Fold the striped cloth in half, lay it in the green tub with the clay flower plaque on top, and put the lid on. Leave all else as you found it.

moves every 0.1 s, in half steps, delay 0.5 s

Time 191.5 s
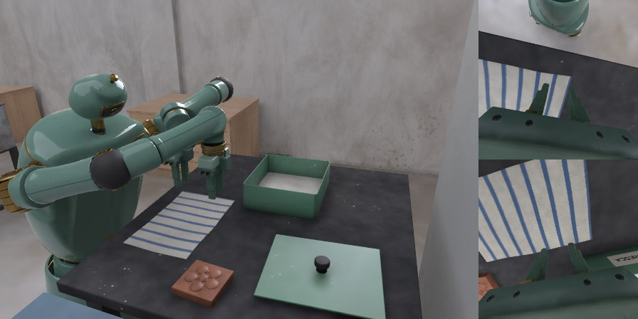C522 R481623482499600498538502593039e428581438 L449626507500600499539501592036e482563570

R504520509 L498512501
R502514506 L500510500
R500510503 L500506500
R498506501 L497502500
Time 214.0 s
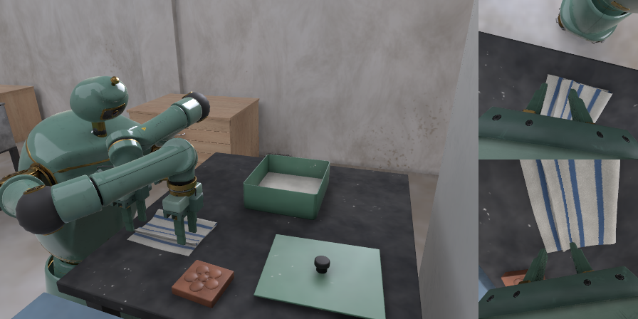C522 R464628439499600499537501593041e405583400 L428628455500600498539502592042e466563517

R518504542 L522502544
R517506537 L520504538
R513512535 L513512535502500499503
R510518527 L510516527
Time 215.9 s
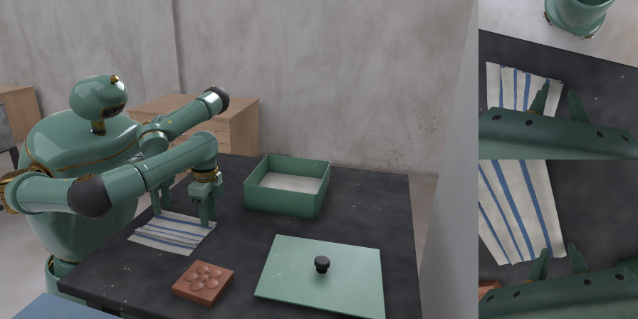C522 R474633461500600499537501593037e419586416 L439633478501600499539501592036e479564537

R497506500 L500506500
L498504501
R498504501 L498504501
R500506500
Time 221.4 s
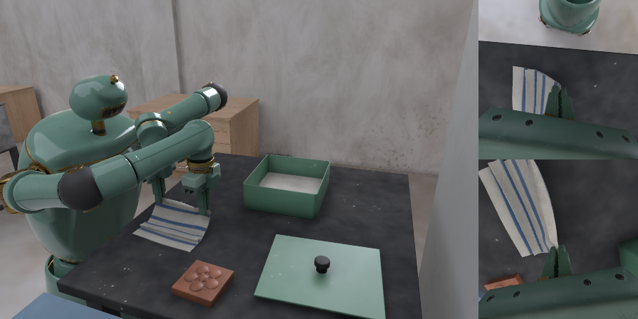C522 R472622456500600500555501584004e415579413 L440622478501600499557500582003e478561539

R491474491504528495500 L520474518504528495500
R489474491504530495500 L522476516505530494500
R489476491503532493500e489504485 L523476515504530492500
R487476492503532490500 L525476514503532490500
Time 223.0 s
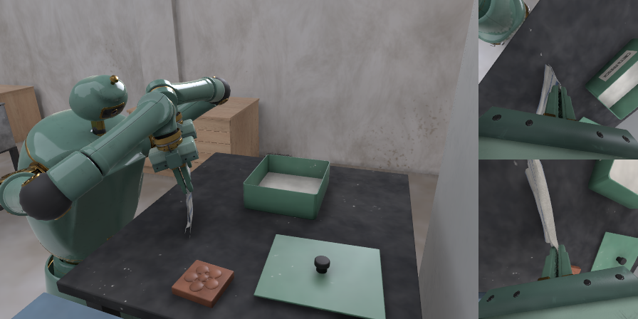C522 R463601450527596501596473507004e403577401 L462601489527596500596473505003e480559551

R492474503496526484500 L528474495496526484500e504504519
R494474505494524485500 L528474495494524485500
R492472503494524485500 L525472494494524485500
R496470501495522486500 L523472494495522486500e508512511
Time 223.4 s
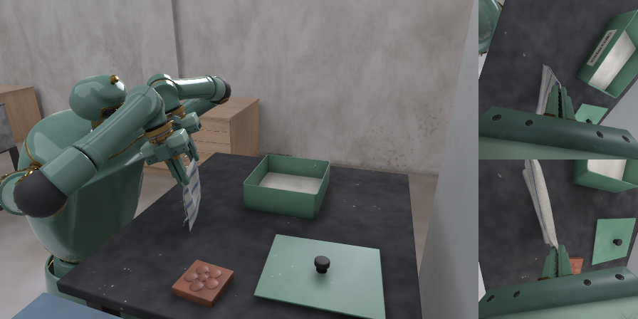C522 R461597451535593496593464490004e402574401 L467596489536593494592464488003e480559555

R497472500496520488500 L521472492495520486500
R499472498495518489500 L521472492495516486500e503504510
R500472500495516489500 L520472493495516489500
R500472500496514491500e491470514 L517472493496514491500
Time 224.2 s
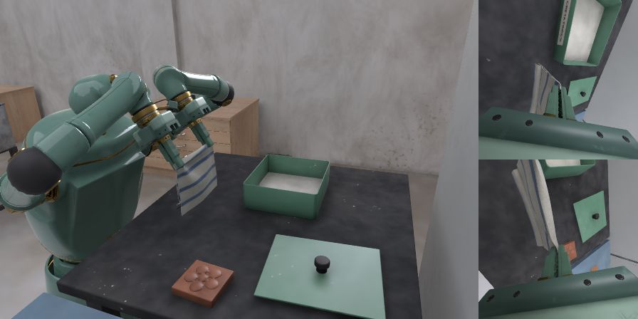C522 R460585451550583474574444463004e400563406 L478584486550583473573444461003e483563560

R501484502496504495500 L508486497496506495500
R500488503498504497500 L505488496498504497500
R501490502 L503490498499502498500
R500492500499502498500 L500492497499502498500
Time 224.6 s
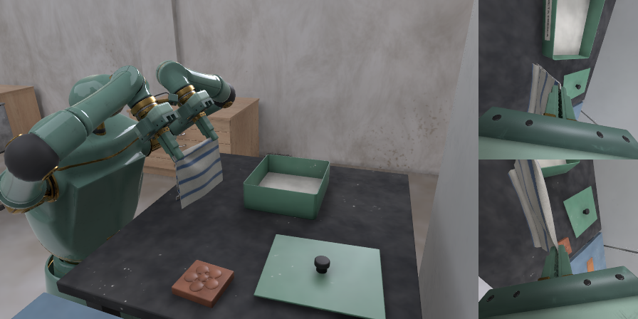C522 R460581451551580469569440460004e398558409 L481580485551580468568440458003e484565560

L499494498
R498498501
L498498501499500498500
hold
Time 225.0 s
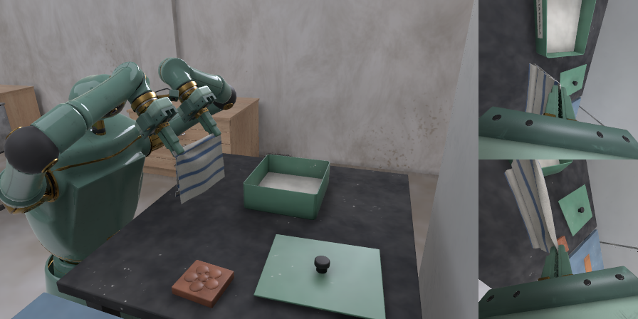C522 R461578452552578465566437458004e398556411 L483577484552578465565437457003e485566560

hold
hold
hold
B500500501
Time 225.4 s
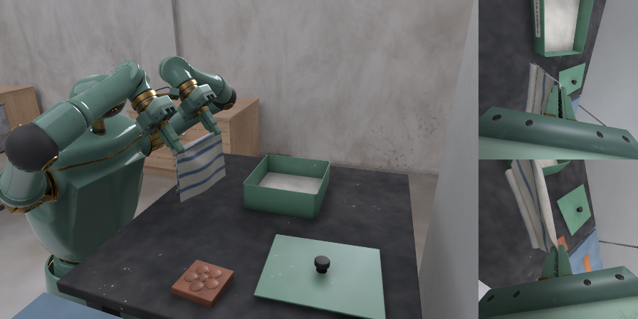C522 R461577452553578465565437458004e398556411 L483577483552577464564436457003e485566560

B502504504
B505510509
B509517515
B511523521
B513527525
L500498503 B515531528
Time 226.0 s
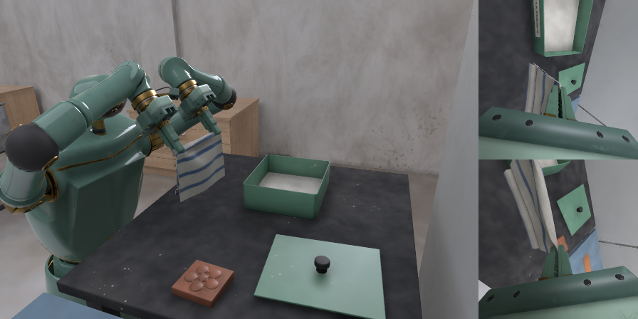C522 R461577452553578465565437459004e399556411 L483577484553577464564436457003e485566561

B516533530
B516533530
B515530528
L496498498500500500500 B514527525
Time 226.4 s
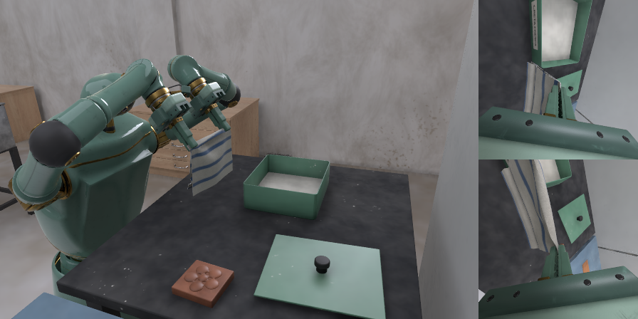C522 R474577465555578468568437463004e414556420 L494577498555577467566436461003e491566575

L497498500 B511522520
L497498500 B508516514
B504508507
hold
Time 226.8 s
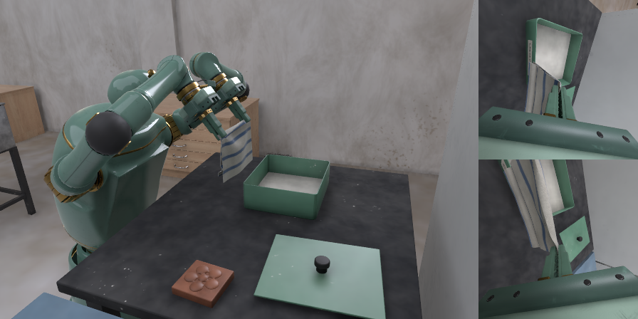C522 R490577483557578473571437468004e436555435 L508577517557577471569436466003e499566596

hold
hold
hold
hold
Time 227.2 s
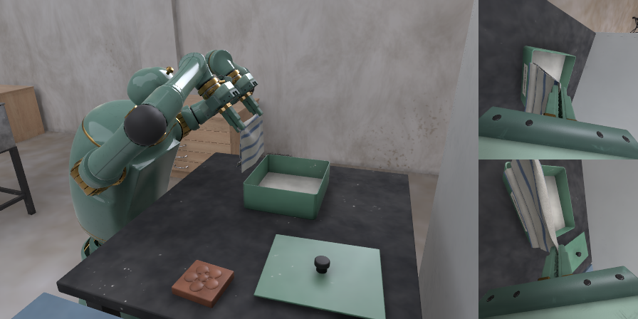C522 R500577496558578475572437472004e446555443 L516577531558577474571436470003e503566607

hold
hold
hold
hold
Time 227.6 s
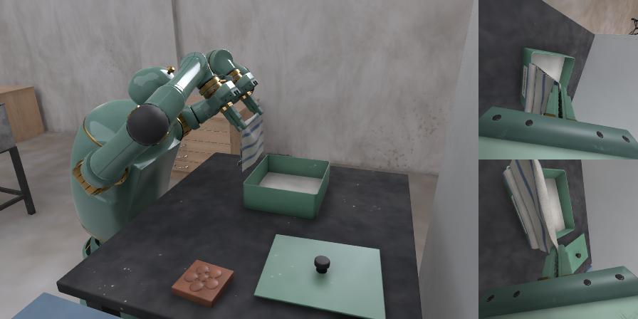C522 R500577495558578476572437472004e446556443 L516577531558577475571436470003e503566606

hold
hold
hold
R500498500 L500498500
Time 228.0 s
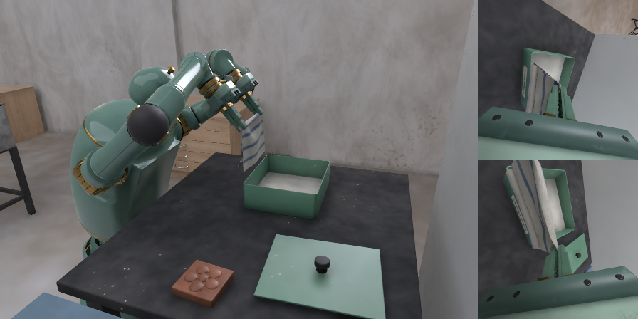C522 R500577495558578476572437472004e446556443 L516577531558577475571436470003e503566606

R502498499 L502498499
R505500496 L505500496
R506500495 L508500497
R511500495 L511500495
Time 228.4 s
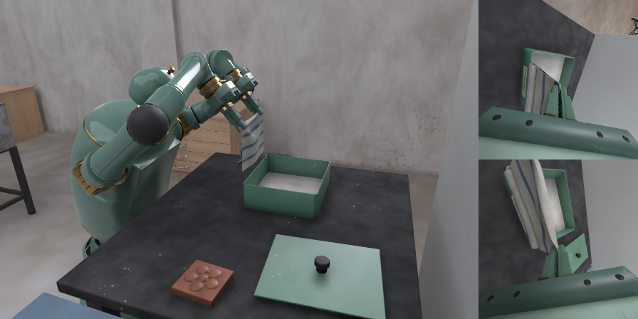C522 R500577495558578476572437472004e446556443 L516577531558577475571436470003e503566606

R514500492 L513500493
R517502490 L517502493500500500500
R517504490 L519504492
R519506492500500500500 L520506490
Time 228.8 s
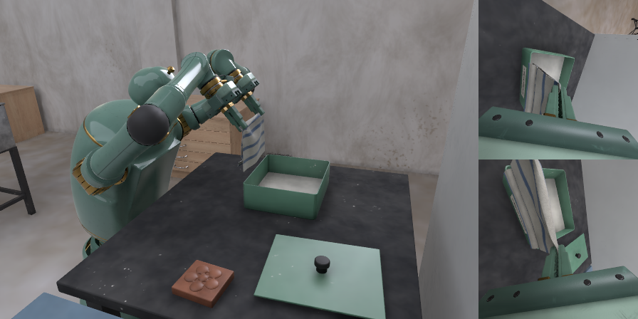C522 R501577495558578476572437472004e447556443 L517577530558577475571436470003e503567606

R519506492501500502500 L519508492501500502500
R514510492 L514510495
R511514495501500502500 L509512496501500502500
R506520498501500502500 L506518498501500502500
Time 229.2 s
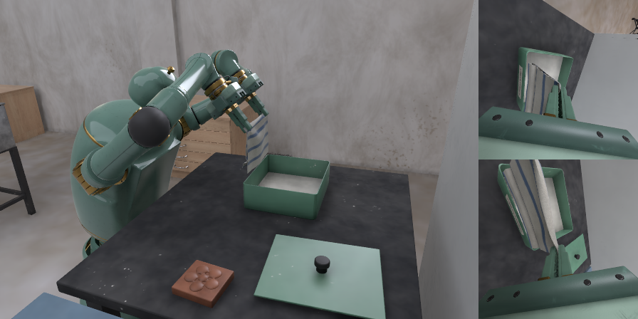C522 R506578493558578476572437472004e447557442 L522578528558577475571437470003e505569604

R503528498501500504500 L503528498502500503500
R502534499501500504500 L502536499501500504500
R500538500502500503500 L500538500501500504500e510530500
R498542501504500505500 L500540500502500506500
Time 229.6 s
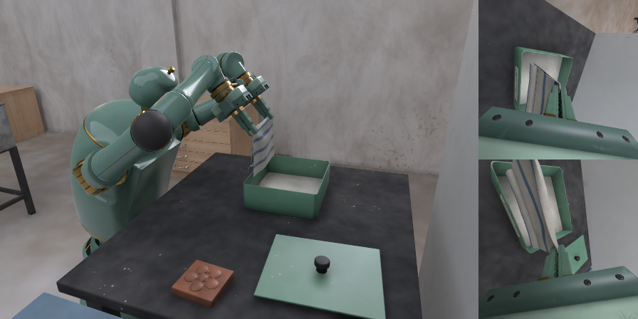C522 R509581491557579476573438471004e449559442 L525580527557578475572438469003e506572602

R497542500502500506500 L500540500504500505500
R500540497502500506500e504516492 L500540500504500505500
R503534498502500506500 L502536499502500506500
R505528496502500506500 L503530498502500506500
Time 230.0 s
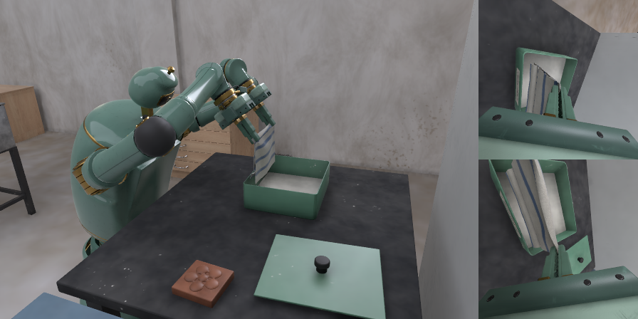C522 R510589491555581477575441470004e450563440 L525588527554581476574441468003e508576603

R509524496504500505500 L509524496502500506500
R515522494504500505500 L517522493502500506500
R521518492503500508500 L522518489504500505500
R525518490503500508500 L525518490505500506500
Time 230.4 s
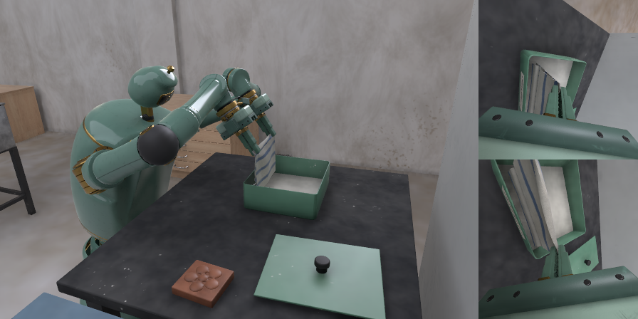C522 R510597491551583478577444470004e452567439 L526596527551583478576444467003e509582603

R526518489502500506500 L525518490503500508500
R525518490502500506500 L525520490502500506500
R523520491505500506500 L523520491502500506500
R521520492505500506500 L520520490502500506500e504522482
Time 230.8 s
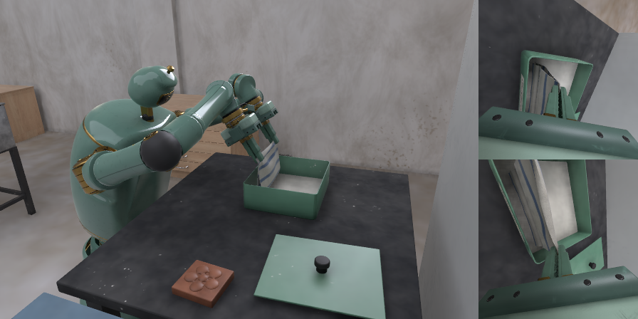C522 R513602489547586480580449468004e454571438 L529601525547586479579448466003e510585601

R520522490502500506500 L520520490502500506500
R520522490502500506500 L521522492503500508500
R522520489503500508500 L521520492503500508500
R522522489503500508500 L522520489505500506500
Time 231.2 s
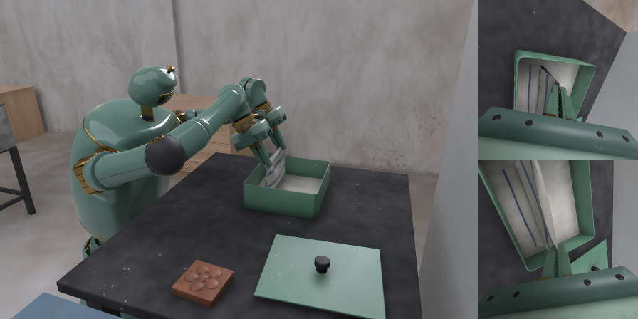C522 R519606487542589482583454467004e456574439 L535606523542589481581454465003e511589597

R522524489503500508500 L522524489505500506500
R520522490505500506500 L523524491503498508500
R520520490505500506500 L521522492502500506500
R520520490503500508500 L520522490502500506500
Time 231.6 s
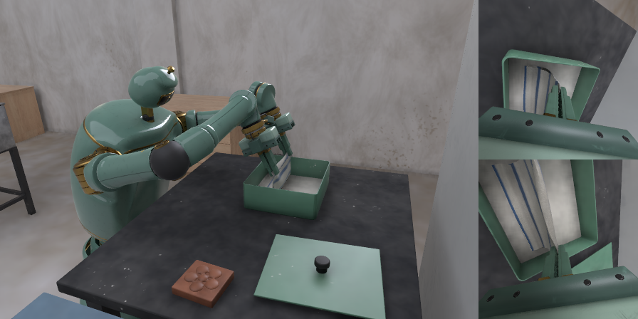C522 R524611485536592484585460466004e458577440 L540611520536592483584460464003e512593594

R521522492503500508500 L520522490503500508500
R521522492502500506500 L521522492503500508500
R520522490502500506500 L519522492503500508500
R519522492503500508500 L519520492503500508500
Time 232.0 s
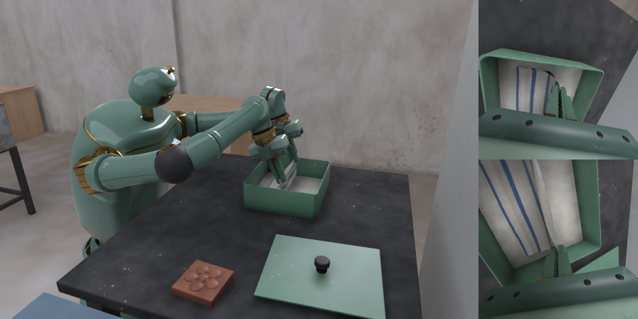C522 R529616482531594487587466465004e460580442 L545617518531594486586466463003e512596589

R518522494503500508500 L519520492504500505500
R518520494505500506500 L519518492504500505500e496514474
R515516494504500505500 L517516493502500506500
R513514493502500506500 L514516495502500506500
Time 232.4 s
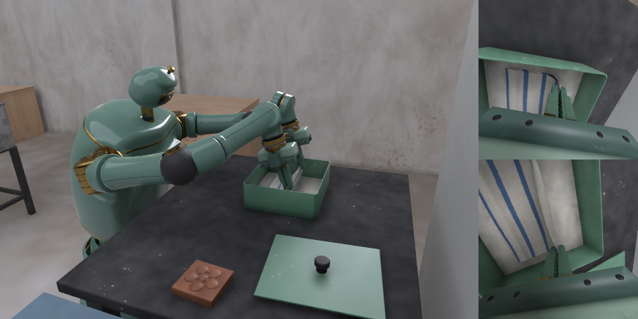C522 R534621481526596488589471464004e462583445 L549621517526596488588471462003e511599585

R511512495 L512512496502500503500
R509510496502500503500 L508512497502500503500
R508508494502500503500 L506510495502500503500
R508508497 L506506498
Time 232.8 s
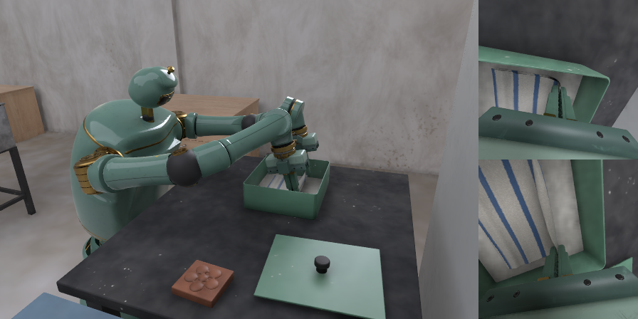C522 R538626479521597491590478464004e465586448 L554626515520597490590478462003e511601579

R504506499500500503500 L504504499501500502500
R502504499 L502502499
L502500499
hold
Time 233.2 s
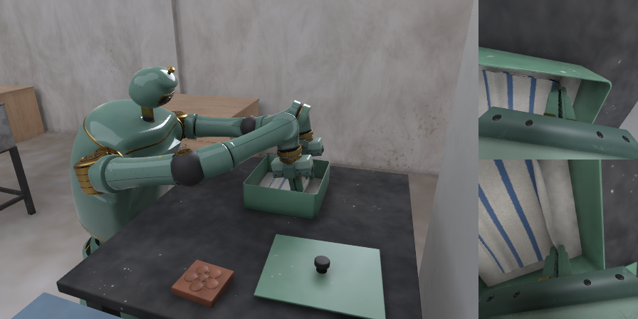C522 R540628478517598493591481463004e466587451 L556629514517598492590481461003e510601575

hold
R500498500
hold
hold
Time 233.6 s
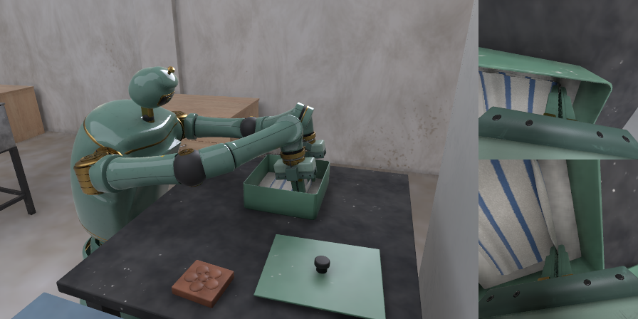C522 R541629478516598493591482463004e467587453 L557629514517598492590482461003e510601574

hold
hold
R500498500500500500514 L502498499500500500514
R503498498500500500511 L503498498500500500512
R506498498 L505496496
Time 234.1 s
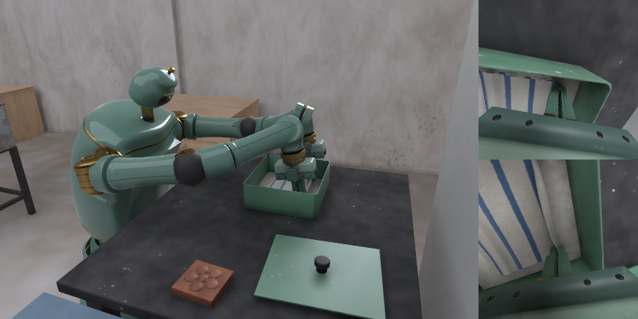C522 R541629478517598493591482463004e467587453 L557629514517598492590481461003e510601574

R506496498500500500507 L505496496498500501506
R505496496 L505496496
R505498496500500500511 L506498498500500500506
R506498498 L506498498
R506498498 L506496498
hold
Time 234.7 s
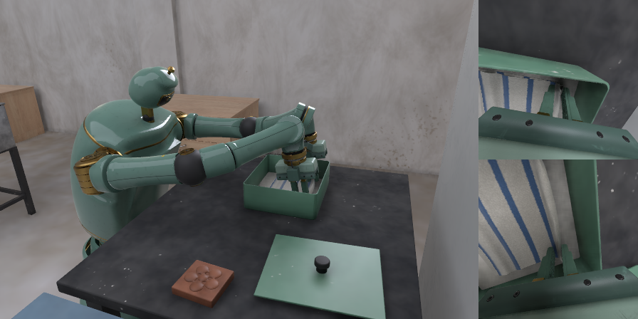C522 R542629477516598493591482463015e467587454 L558629513517598492590482461017e509600572

L499498498
hold
hold
hold
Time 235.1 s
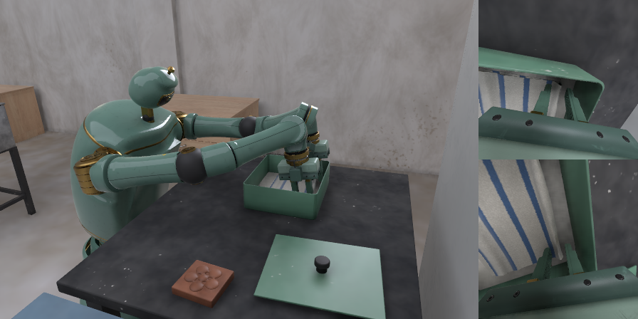C522 R544629477516598493591482463027e468587456 L560629513516598492590482461027e508599570

R498496501 L498496501
R498494501500500497500 L498494501499500498500
R498494501 L498492501
R498492501499500496500 L498492501499500496500
R498488501 L497490500
R497484502498500497500 L496486501498498497500
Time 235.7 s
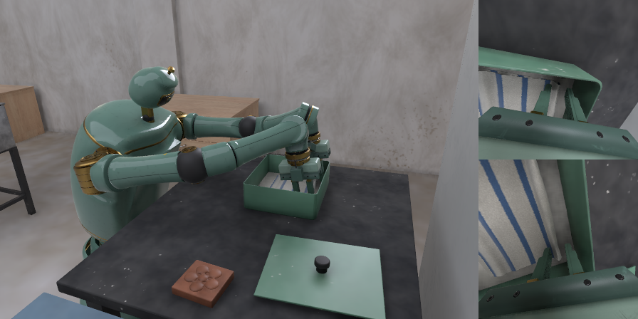C522 R544629476516598493591482463027e468587456 L560629512516598492590482461027e508599570

R496482501498500497500 L497482502496498495500
R494476502499500496500 L496476505498500494500
R490470503499500496503 L494470505498500494503
R484460504498500497500 L487460507
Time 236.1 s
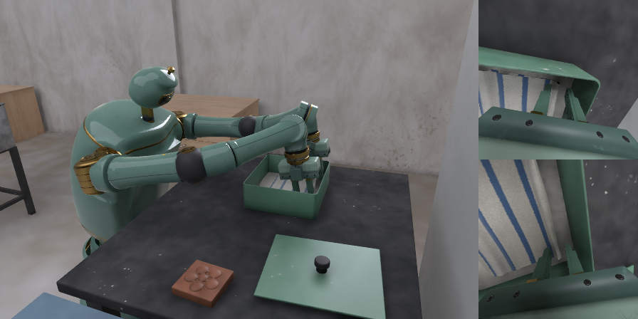C522 R544628477519598493591480463027e467586455 L560628512518598491590480461027e509599571

R479452508498500497505 L485454511498500497507
R476446508 L482448513496500495500
R474448504499500498505 L479446512498500494505
R471454501499500498500 L480450517499500496500
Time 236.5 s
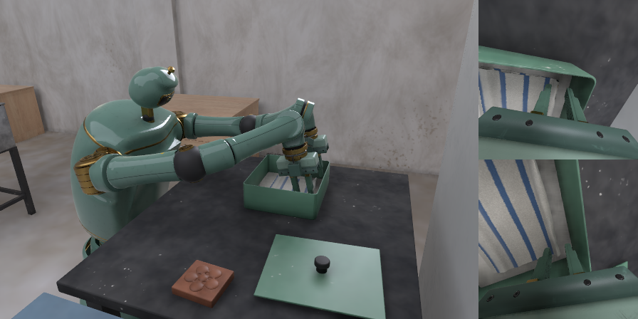C522 R543624477521597492590477464027e466584453 L559624513522597490589476462027e509598574

R473464497499500498506e487486482 L480456520498500497506
R473476487502500499500 L479462525
R474488477503500500511 L478468531499500498508
R463490462506502501500 L476470539499500496500
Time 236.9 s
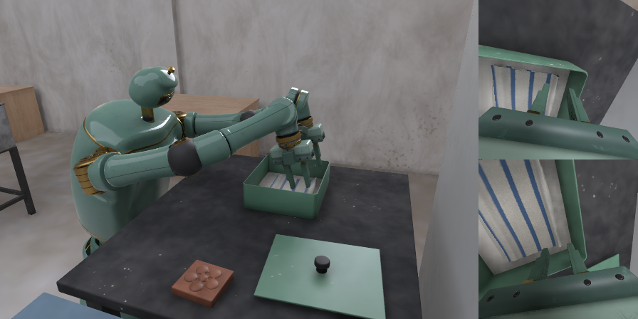C522 R538613478523597490590475464040e463577451 L556612515526596488588471463039e510593578

R452490453510500503512 L475472548499500496510
R445492441512500503500 L477474554499500498500
R439494433512500503513 L479478557499500498509
R433494427514500505500 L478478562499500498500
